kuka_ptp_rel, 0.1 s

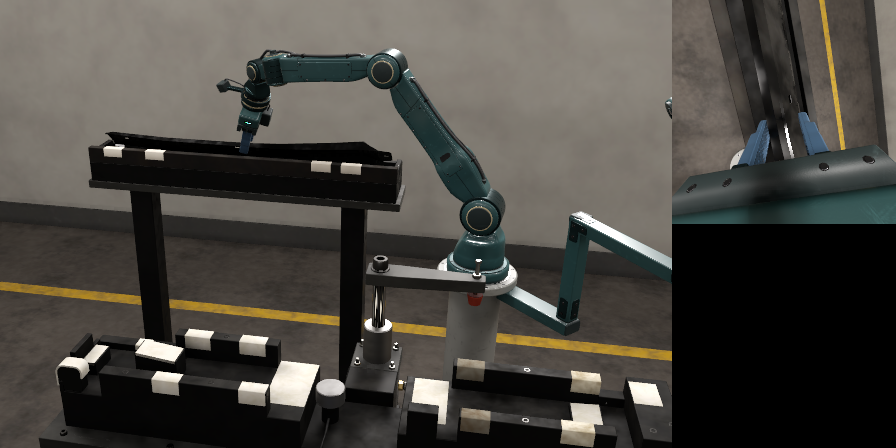R joints 54 33 68 29 54 -41, 282 -541 59, -3 -44 -90, -65 -68 35, 41. Camera 1132 1075 622, -52 -75 -40, -82 57 1

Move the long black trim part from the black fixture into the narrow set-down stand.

PTP_REL {A1 0.03, A2 0.19, A3 0.26, A4 -0.31, A5 -0.40, A6 0.34}
GRIP(40.1)
